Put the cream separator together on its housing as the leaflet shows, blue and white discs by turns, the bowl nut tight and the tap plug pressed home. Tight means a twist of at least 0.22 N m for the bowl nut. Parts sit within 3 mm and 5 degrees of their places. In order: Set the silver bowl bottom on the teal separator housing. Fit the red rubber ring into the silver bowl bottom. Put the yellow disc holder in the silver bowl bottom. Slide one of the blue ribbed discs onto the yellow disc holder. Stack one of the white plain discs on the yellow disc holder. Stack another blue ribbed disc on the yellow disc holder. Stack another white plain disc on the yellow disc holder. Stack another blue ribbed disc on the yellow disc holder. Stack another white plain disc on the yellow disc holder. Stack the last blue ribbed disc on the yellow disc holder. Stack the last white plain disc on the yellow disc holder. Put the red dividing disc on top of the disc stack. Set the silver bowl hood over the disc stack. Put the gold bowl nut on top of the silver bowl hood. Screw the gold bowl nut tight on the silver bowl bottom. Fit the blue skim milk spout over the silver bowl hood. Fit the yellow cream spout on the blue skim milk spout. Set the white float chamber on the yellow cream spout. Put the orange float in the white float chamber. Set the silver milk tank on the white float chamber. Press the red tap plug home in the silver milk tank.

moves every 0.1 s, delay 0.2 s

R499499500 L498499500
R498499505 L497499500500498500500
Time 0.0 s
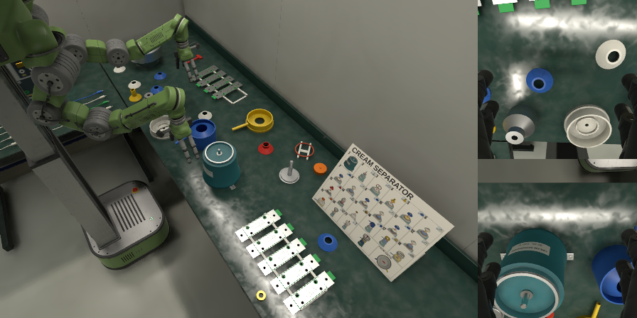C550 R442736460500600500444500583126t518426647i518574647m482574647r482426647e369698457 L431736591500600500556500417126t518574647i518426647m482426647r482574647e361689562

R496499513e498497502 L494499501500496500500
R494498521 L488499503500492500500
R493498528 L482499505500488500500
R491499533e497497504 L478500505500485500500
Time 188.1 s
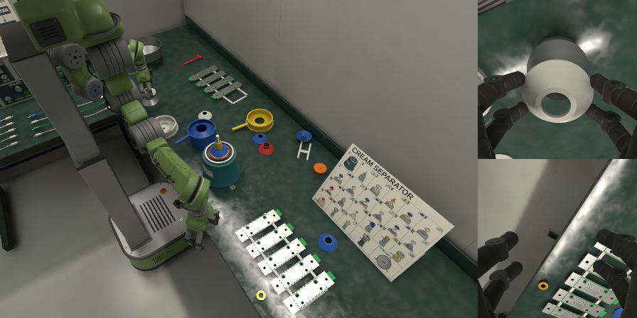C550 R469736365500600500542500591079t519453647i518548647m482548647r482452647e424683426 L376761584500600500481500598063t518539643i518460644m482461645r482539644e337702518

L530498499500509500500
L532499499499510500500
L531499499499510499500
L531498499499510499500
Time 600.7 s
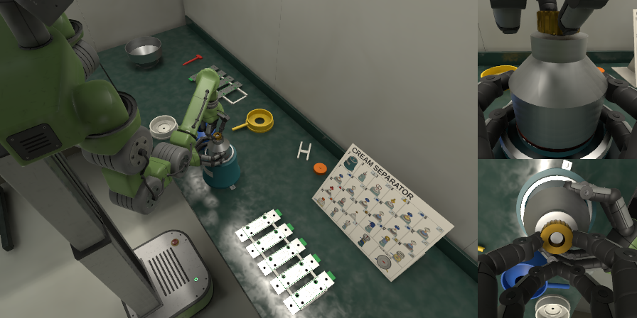C550 R473724468499600499433499425020t518482645i518518645m482502645r482496645e447684399 L475743464589510544544500410078t518547647i518454647m482454646r482547647e352704453

R502499501500520499500
R502499501501520500500
R503499501501520500500e501497501
R503499500500520500500
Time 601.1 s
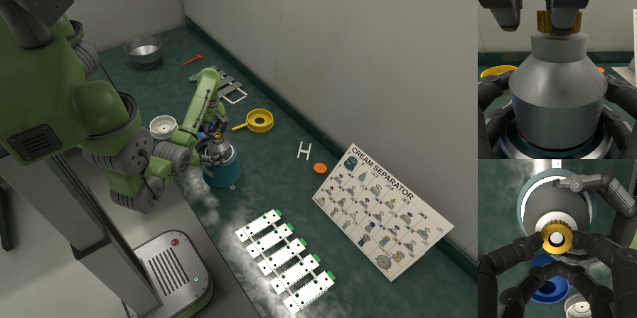C550 R474724469500600499415499447020t518482645i518518645m482502645r482496645e447684400 L475743464589510544544500410078t518547647i518454647m482454646r482547647e351705453

R503500499500520500500
R503500499500520500500t500524489i500464480m500464473r500535475 Li500529496
R503499499500520499500
R503499499500520499500e501498500
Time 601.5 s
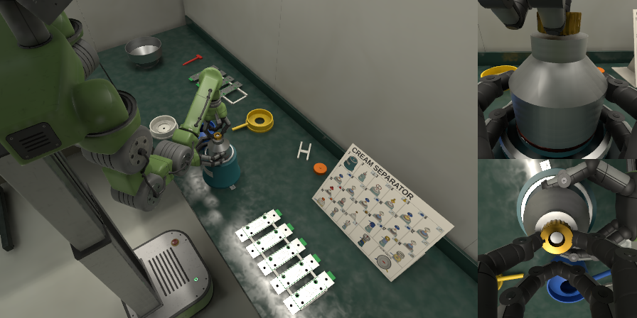C550 R475724469499600500404499474020t518482645i518518645m482502645r482496645e448684401 L475743464589510544544500410078t518547647i518454647m482454646r482547647e352704453

R502499498500515500500 Li500528496e499504500
R501499498500507500500e500496499
hold
hold
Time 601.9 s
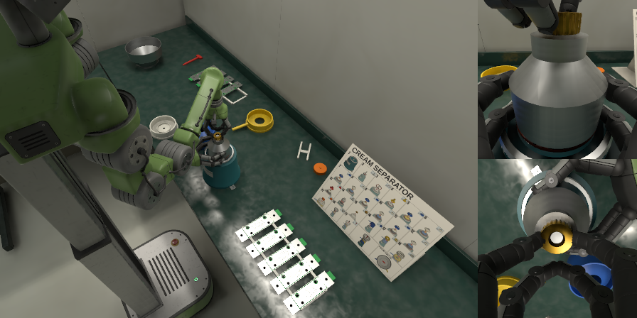C550 R477724469499600500400499500020t518482645i518518645m482502646r482496645e449684401 L475743464589510544544500410078t518547647i518454647m482454646r482547647e352704453

hold
R501500499500508500500
R502500499500516500500
R503500498501520500500
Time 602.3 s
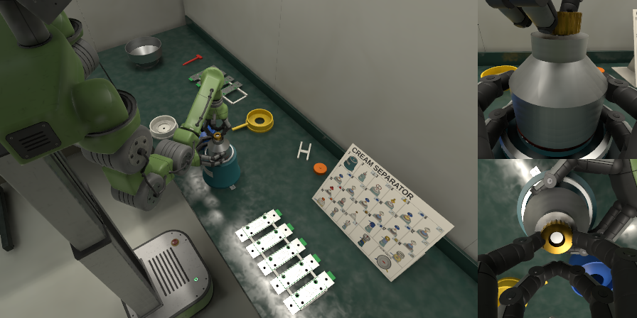C550 R477724469499600500400499501020t518482645i518518645m482502646r482496645e449683401 L475743464589510544544500410078t518547647i518454647m482454646r482547647e352704453

R503500497501520499500
R503500497500520499500e500499499
R502500498500520500500
R502500497500520500500
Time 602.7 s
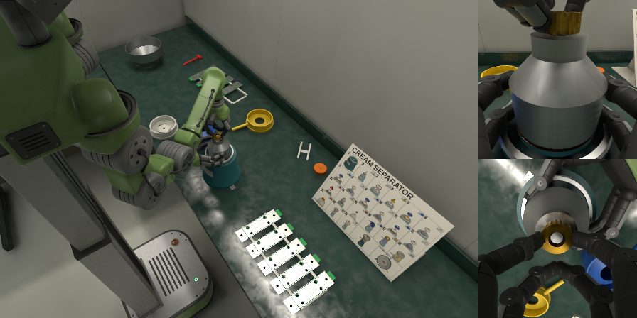C550 R478724469500600500404499526020t518482645i518518645m482502646r482496645e449684401 L475743464589510544544500410078t518547647i518454647m482454646r482547647e352704453

R502500497500520500500
R502499497500520500500e500498499
R502499497500520500500 Le499503500
R502499497500520500500e500499499
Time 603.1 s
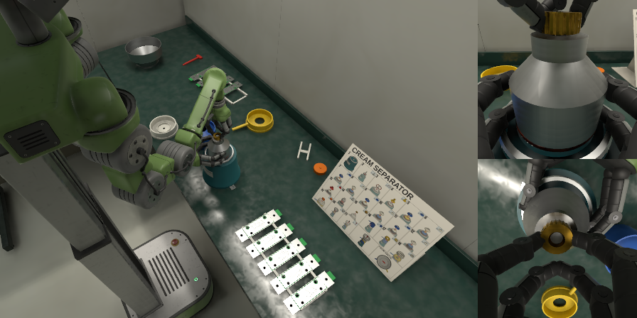C550 R479724469499600500415499553020t518482645i518518645m482502646r482496645e450684401 L475743464589510544544500410078t518547647i518454647m482454646r482547647e352703453

R502499497500520499500
R502499497500520499500e500497498
R501499496500520500500 Le500503500
R501499496500520500500e500498497
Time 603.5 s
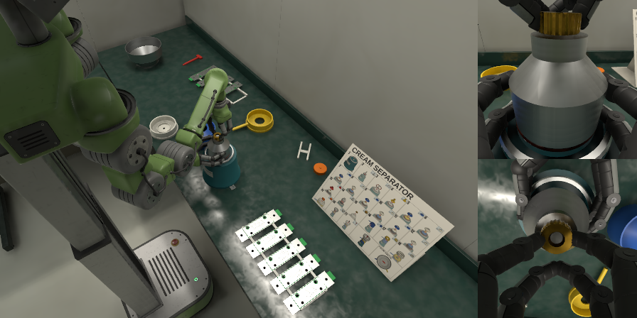C550 R480724468500600500434500575020t518482645i518518645m482502646r482496646e450684401 L475743464589510544544500410078t518547647i518454647m482454646r482547647e352704453

R501500496500520500500 Li500527497m500528497r500471496
R501500496500520500500 Lt500482498i500529496m500530496r500469495
R501501495500520500500 Lm500529496r500470495
R500501495500520500500e499499496 Lt500483499i500528496m500528496r500471496
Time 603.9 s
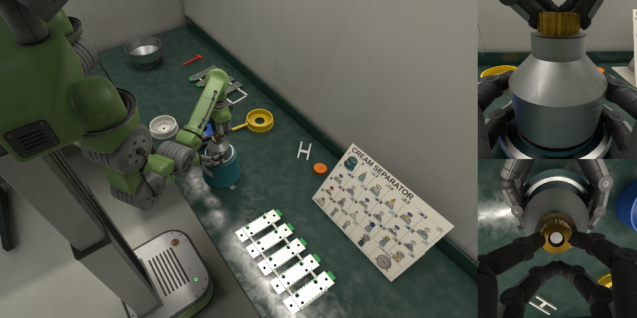C550 R481723467500600500458500591020t518482645i518517645m482502646r482496646e450683400 L475743464589510544544500410078t518547647i518453647m482454646r482547647e352703453

R500501496500520500500 Lt501484499i500527497m500527496r500472496e499503500
R500501496500519500500e499500497 Lt501485499i500526497
R500501495500519500500 Lm500526497r500473497
R499501495500520500500t500525488m500462472r500536474e498497496 Lm500527497r500471497
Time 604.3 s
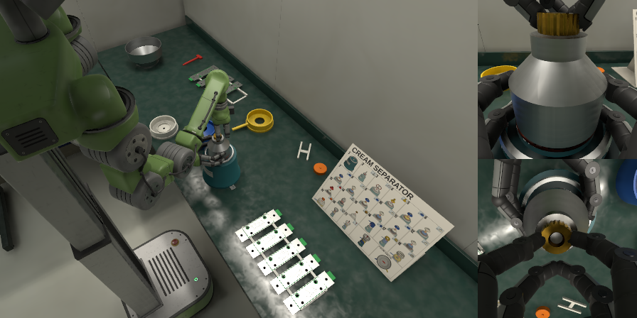C550 R481724466500600500486499599020t518482645i518517645m482502646r482496646e450684399 L475743464589510544544500410078t518547647i518453647m482454646r482547647e352703453

R499502495499520500500 Lt500481498i500530495m500530495r500467495e499503500
R499501495500520500500r500533476e498499496 Lt500479498i500532495m500532495r500465495
R499502495500520499500m500460470 Li500532494r500465494
R499502496500520499500
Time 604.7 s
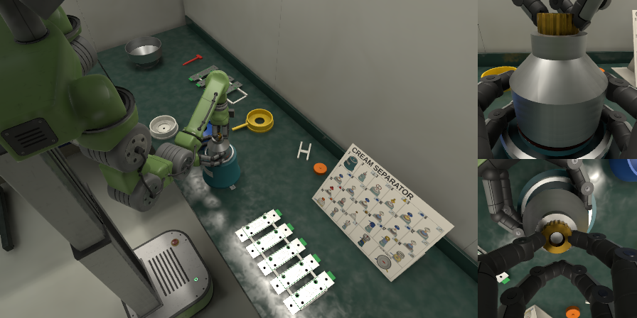C550 R481723464499600500514500599020t518482645i518518645m482505648r482498644e450683398 L475743464589509544544500410079t519548647i518454647m482454646r482549647e352703453

R498503495499520500500r500530480e498501497
R498503495500520500500 Li500531495e499503500
R498503495500520500500m500461471e498501496 Lr500466495
R498503496500520500500m500460470 Lt499480497m500531495e499504500
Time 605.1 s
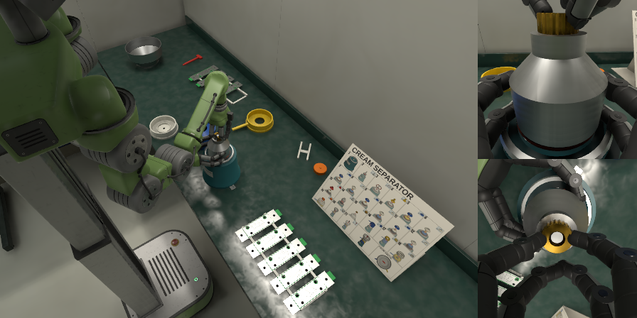C550 R481723463500600500541500591020t518482645i518518645m482505648r482501642e449683397 L475743464589509544544500410078t519548647i518454647m482454646r482549646e352703453

R498502496499520500500m500461471e497497496 Lm500531496
R497502496499520499500m500459470 Li500530495m500531495e499502500
R497502496499520499500m500459470 Lt500481498r500467495
R497502496500520500500m500461471 Li500529496m500529496r500469496
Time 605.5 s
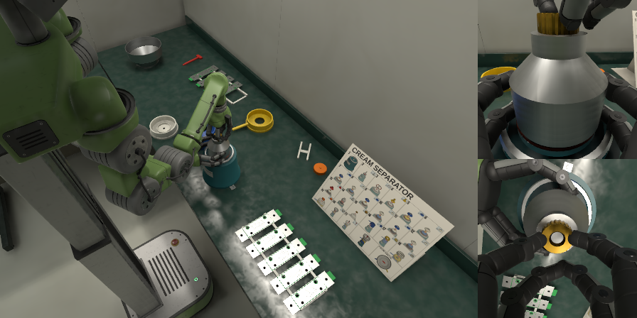C550 R480723462499600501565500576020t518482645i518519645m482506647r482501641e449684395 L475743464589509544544500410078t518548647i518454646m482454645r482549646e352704453

R497502496500520500500 Lt500482498i500528496m500529497
R497502496500520500500 Lm500528497r500469496
R497502497499519500500
R497505497499516500500m500459470 Lm500529495
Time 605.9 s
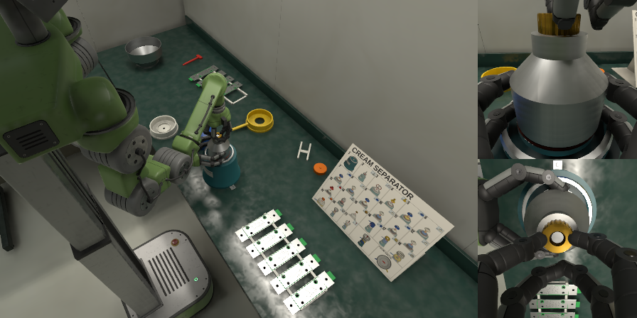C550 R479723461500600501584500554020t518483645i518519645m482506647r482501641e448685395 L475743464589509544544500410079t518548647i518454647m482454646r482549646e352704453

R498505498499512500500t500487507i500511506m500498499r500494505 Lr500469496
Rt500491508i500508508r500495505
R498504498499502500500i500508508 Li500528496m500528497r500471496
Rt500496505 Lt500484499i500527497m500527496r500472496
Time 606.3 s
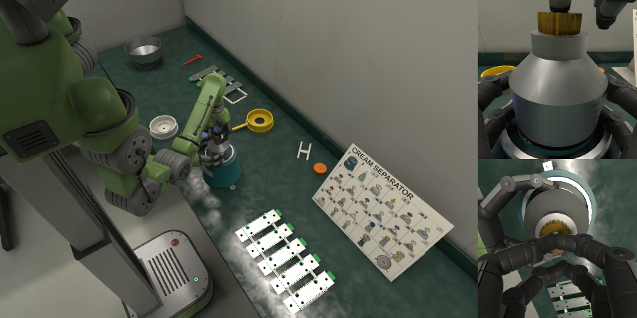C550 R478723460500600501594500533000t518494640i518504639m482507648r482501642e448686394 L475743464589510544544500410079t518548646i518453646m482453646r482548646e352704453

Rt500499503i500501503 Lt500484499i500526497m500526498r500474497
Rt501499503 Li500527497m500527497r500473497
Rt501500502i500499502 Li500526497m500526496r500474496
Rt500501502 Lt501483499i500527497m500528495r500472496
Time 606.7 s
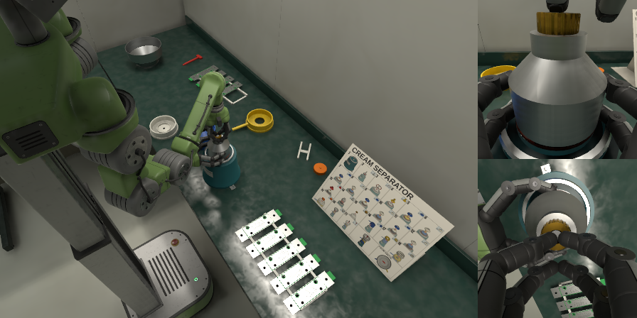C550 R478721461500600502595499531000t518493644i518509644m482507647r482494647e448686394 L475743464589510544544500410079t518548646i518453646m482453646r482548646e352704453

Rt500501502 Lm500527497r500472497
Ri500499502 Lt500485499i500525497m500525499r500474498
Lt500485499m500525497r500474497
Lt500482498i500528496m500528497r500471497
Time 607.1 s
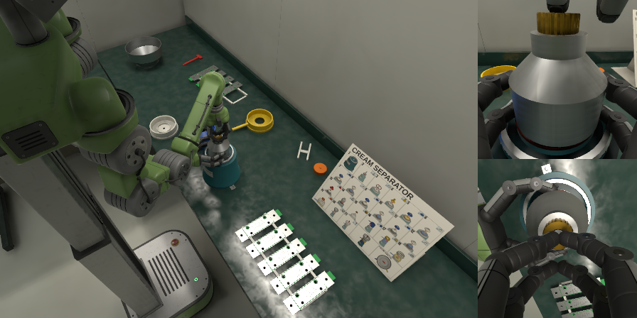C550 R478721460500600502595499531000t518497645i518509645m482506647r482494647e448686394 L475743464589510544544500410079t519548647i518453647m482453645r482548646e352704453

R501509497t500491502i500503501m500505499r500495499 Lt500481498i500529495m500530494r500469494
R501506498t500485502i500509502m500511500r500489500 Li500529496m500529497r500469496
R501503498t500478502i500515502m500515500r500485500 Lm500529494r500469494
R500501499t500475502i500521502m500518500r500482500
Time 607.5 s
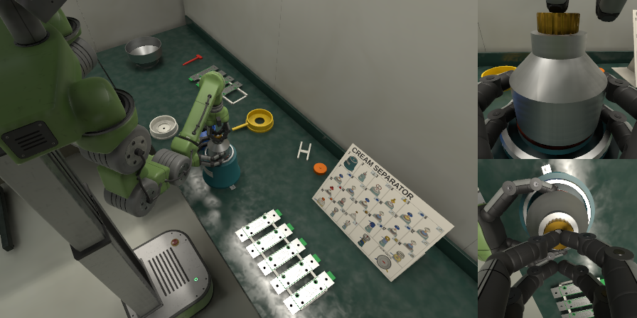C550 R478721460500600502595499531000t518496645i518509645m482507647r482493647e448686394 L475743464589510544544500410078t518548647i518454646m482453645r482549646e352704453

R500501499t500480501i500520501m500516500r500484500 Lt500482498i500527496m500527497r500470497
Rt500492500m500510500 Lt500483499i500526497m500526499r500472498
Rt500499501i500504501 Lt500484498i500524497m500524499r500474498
Li500525497m500525497r500472496
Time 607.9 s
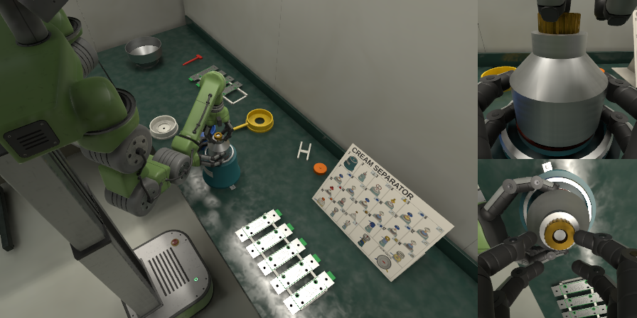C550 R478721460500600500595500531042t518470646i518528646m482526647r482474647e448685395 L475743464589510544544500410078t518548647i518454646m482454644r482549645e352704453

R500498498t500501500i500498500 Lt500482498i500528496m500528495r500470495
Li500527496
Lt500483499i500526497m500526498r500472498
Lt500485499i500524498m500524499r500474499
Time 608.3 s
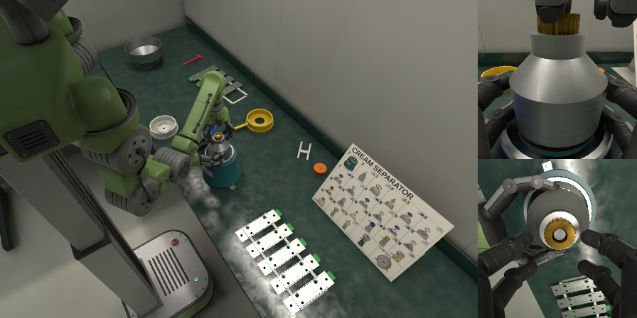C550 R478721460500600500595500531047t518469647i518532647m482530647r482469647e448685395 L475743464589510544544500410078t518548646i518454646m482454645r482549645e352704453

Lt500486499i500522497m500522497r500475497
Lt500483498i500525496m500526495r500471495
R500500500500497500500 Lt500481498i500529495m500528495r500469494
R500500502500489500500 Lt500482498i500528495r500470495
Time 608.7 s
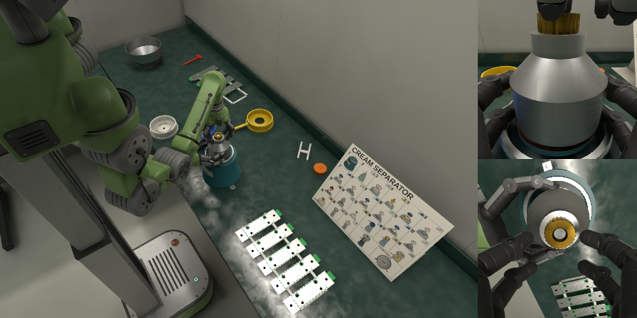C550 R478721460500600500595500531046t518469647i518531647m482530647r482469647e448685395 L475743464589510544544500410079t518548647i518453646m482454645r482549646e352704453

R499500504500483500500 Lt500484499i500525497m500525497r500473497
R499499505500481500500 Lt500486499i500522498m500523499r500476499
R499499505501481500500 Lt500487500i500520499m500520501r500478500
R498499504501481500500 Lt500487499i500520497m500520497r500477497
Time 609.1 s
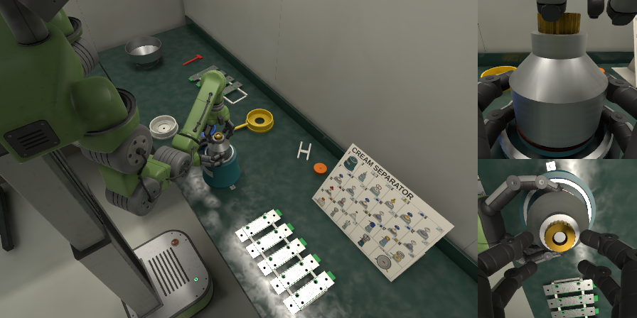C550 R478721462500600500590500544046t518469647i518531647m482531647r482469647e448684396 L475743464589510544544500410079t518548647i518454646m482454644r482549645e352704453

R497500503500480500500 Lt500484498i500524496m500524495r500474495
R496500503500480500500e498492501 Lt500484499i500526496m500525495r500473495
R496500502500475500500 Li500525497e500500500
R498500500501462500500e498490497 Lt500486499i500521497m500522497r500476497
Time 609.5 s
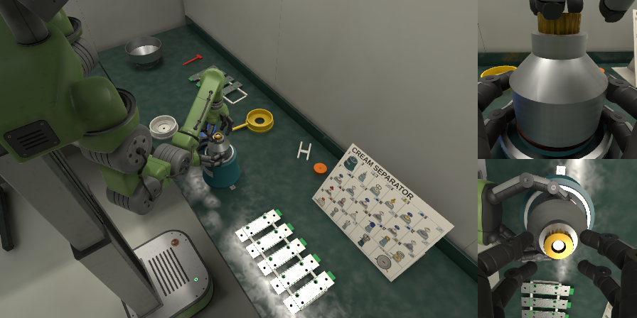C550 R478721464500600500574500567046t518469647i518531647m482531647r482469647e448683397 L475743464589510544544500410078t518548647i518454646m482454644r482548645e352704453

R499501498500451500500 Lt500488499i500519498m500519498r500478498e499503500
R500499498501447500500 Lt500489499i500518498m500518498r500480498
R499501498500447500500 Lt500490499i500516498m500516498r500482498
R500499499500446500500 Lt500490500i500516499
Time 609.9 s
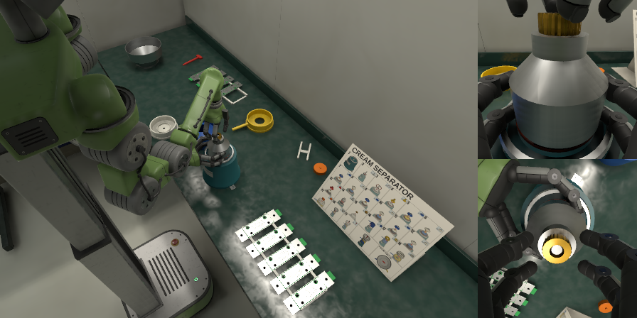C550 R477721465500600500532500595046t518469647i518531647m482531647r482469647e447679397 L475743464589510544544500410078t518548647i518454646m482454644r482548644e352703453

R499501498500446500500e498488497 Lt500492500i500514499m500515499r500483499
R499501498501446500500 Li500513499m500514499r500485499e500500500
R500500499501447500500 Lt501493500
R500501498500447500500 Lm500513499
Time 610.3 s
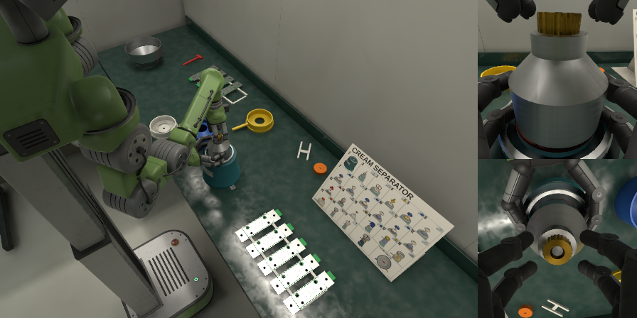C550 R477722465500600500456500590046t518469647i518531647m482531647r482469647e447675396 L476743464589510544544500410079t518548646i518453645m482453644r482548644e352704453

R500499500500446500500
R499501499500446499500
R499500499500446499500e499498499
R499500498500446500500
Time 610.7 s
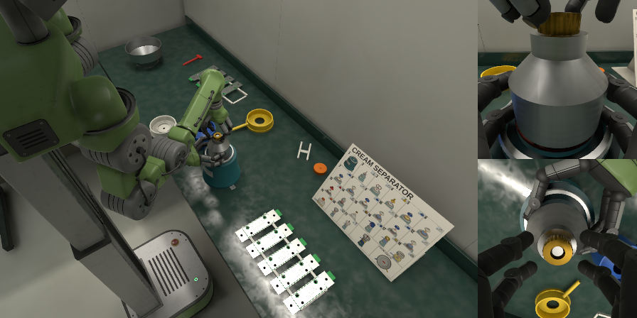C550 R477722465499600500406499534046t518469647i518531647m482531647r482469647e447672395 L475743464589510544544500410079t519548646i518453645m482453644r482548644e352704453

R499500499500446500500e500501500
R499500498500446500500
R500501499500446500500e500503500 Lt500492500i500514499m500514499r500484499
R500500499500447500500 Le502497500
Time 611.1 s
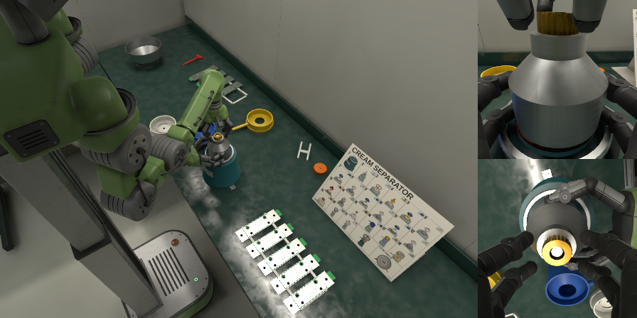C550 R477722465500600500409500459046t518469647i518531647m482531647r482469647e446671395 L475743464589510544544500410079t519548646i518453645m482453644r482548644e352705453

R500501499500447500500e500502500
R500500499501446500500 Le502496499
R499502498500446500500e500505499
R499499499501446500500 Le501497500
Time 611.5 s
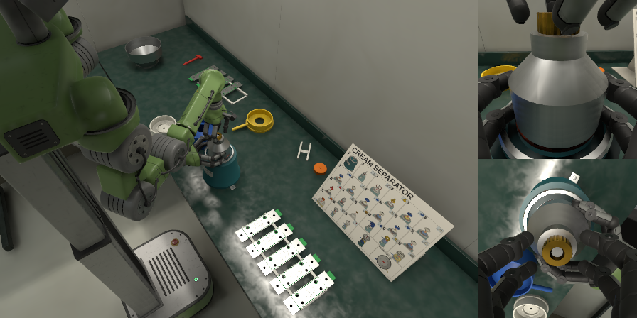C550 R477723465500600499463499407046t518469647i518531647m482531647r482469647e446671395 L475743464589510544544500410079t518548646i518453645m482453644r482548644e352705453

R499502498500446500500e500504500
R500499499500446500500
R499501498500452500500e500505500
R498499497501466500500 Le502496500
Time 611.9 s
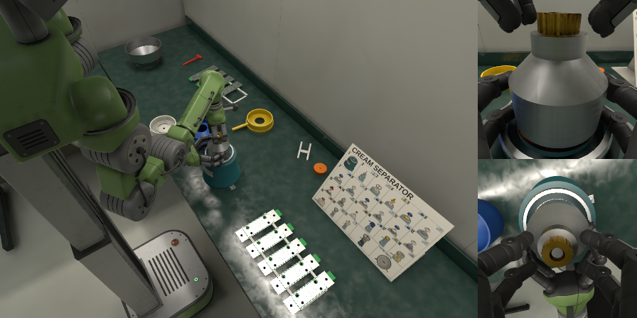C550 R477723465500600500539500408046t518469647i518531647m482531647r482469647e446671394 L475743464589510544544500410079t518548646i518453645m482453644r482548644e352704453

R497500495500476500500e498503496
R497499494500480500500
R497501492500481500500e498506495
R499498493500481500500 Le501498500
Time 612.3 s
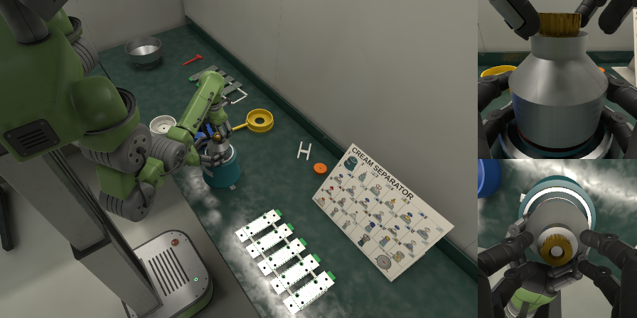C550 R476723464500600500581500441046t518469647i518531647m482531647r482469647e446671394 L475743464589510544544500410079t518548646i518453645m482453644r482548644e352704453

R500500493500481500500e499505496
R501500493500481500500 Le501497500
R500501493500485500500e499504496
R500498497500492500500
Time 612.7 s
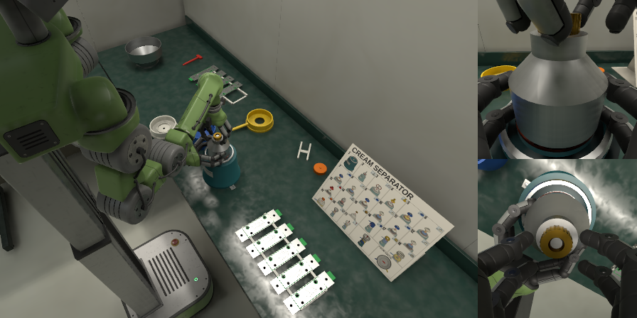C550 R476723461500600500594500466046t518469647i518531647m482531647r482469647e445673392 L475743464589510544544500410079t518548646i518453645m482453644r482548644e352705453

R499500498 Lm501515499
Lm501515499r501484499
Lm501515499r501484499
Lm501515499r501484499
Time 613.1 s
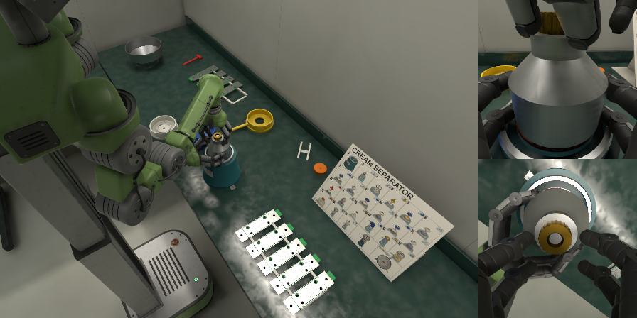C550 R476724460500600500598500480046t518469647i518531647m482531647r482469647e445673391 L475743464589510544544500410079t518548646i518453645m482453644r482548644e352705453

hold
R499500499
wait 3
Lt500495500i500508500m500508500r500491500
Lt500499500i500501500m500501500r500499500
Lt500501500i500499501m500499501r500501501
Lt500502500i500499501m500499502r500502501
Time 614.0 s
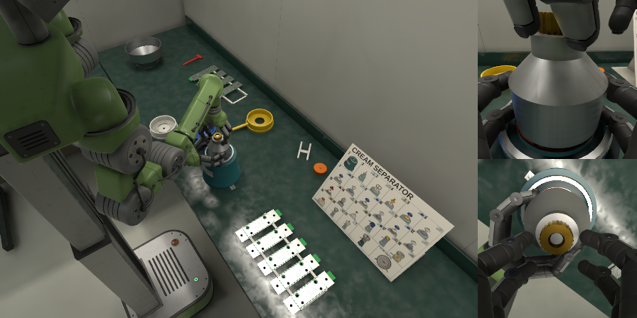C550 R476724460500600500598500479046t518469647i518531647m482531647r482469647e445674391 L475743464589510544544500410080t518548646i518453645m482453644r482549644e352705453

Lt500502500i500498501m500498502r500502501
Lt500503500i500498500m500498501r500503501
Lt500507500i500493500m500492501r500508501
Lt500507500i500492500m500492500r500510500
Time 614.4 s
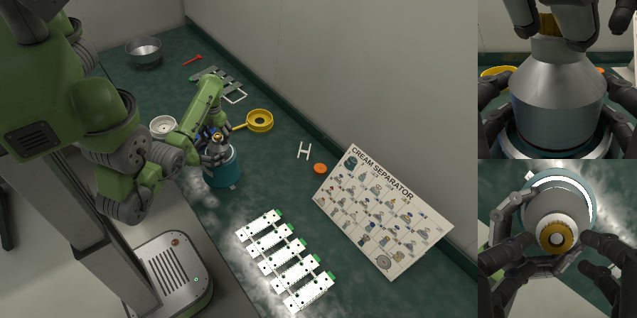C550 R476724460500600500598500479046t518469647i518531647m482531647r482469647e445674391 L475743464589510544544500410085t518551646i518450646m482449646r482551645e352705453

Lt500504500i500494500m500494500r500508500
Li500498500m500496500r500505500
hold
Lm500496500r500500501
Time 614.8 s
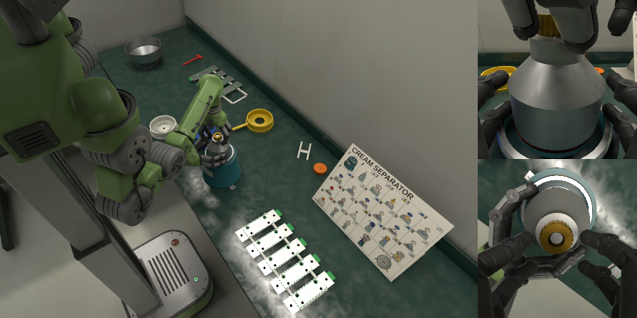C550 R476724460500600500598500479046t518469647i518531647m482531647r482469647e445674391 L476743464589510544544500410099t518557647i518442646m482444646r482560646e352705453

Lr500498500
Lr500496500
Lm500496500r500496500
L499499500i500501500r500496500
Lr500496500
L500498500
hold
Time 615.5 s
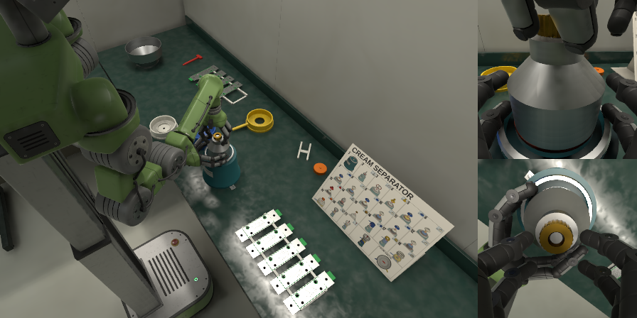C550 R476724460500600500598500479046t518469647i518531647m482531647r482469647e445674391 L476743464589510544544500410099t518557647i518443646m482442647r482558646e352705453

Lm500500499
Lm500502499r500501500
Lm500502500
hold
Lt500495500i500506500m500506500r500494500
Lt500489500i500512500m500511500r500488500
Lt500489500i500506500m500511500r500494500
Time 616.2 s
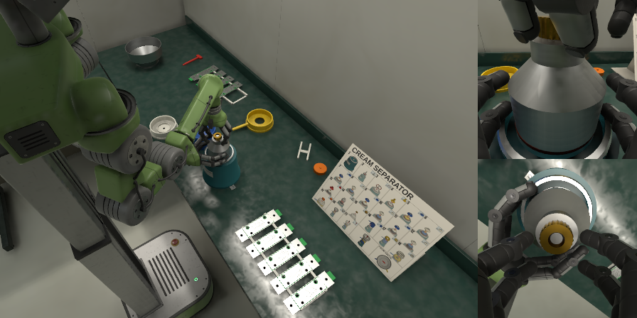C550 R476724460500600500598500479046t518469647i518531647m482531647r482469647e445674391 L476742464589510544544500410098t518557647i518443646m482442646r482557646e352705453

Lt500495500i500502500m500501500r500499500
Lt500498501i500512501m500511501r500488501
L499499499t500490500i500524499m500523499r500477499
Lt500483500i500532497m500532497r500468497
Lm500530497
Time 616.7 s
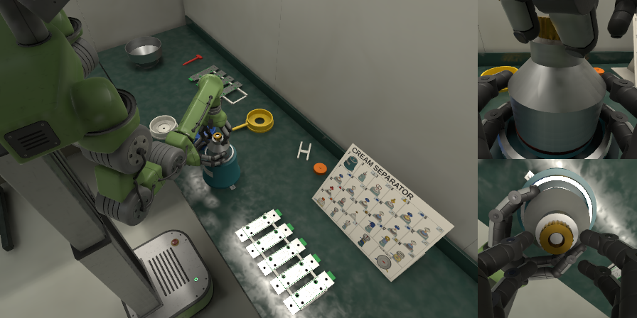C550 R476724460500600500598500479046t518469647i518531647m482531647r482469647e445674391 L476742464589510544544500410086t518551647i518449646m482449646r482550646e352705453

Lt500483499m500529497
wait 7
L500500499
hold
hold
Rt500505500i500495500m500495500r500506500 L500501499
hold
Rt500505500i500495500m500495500r500506500
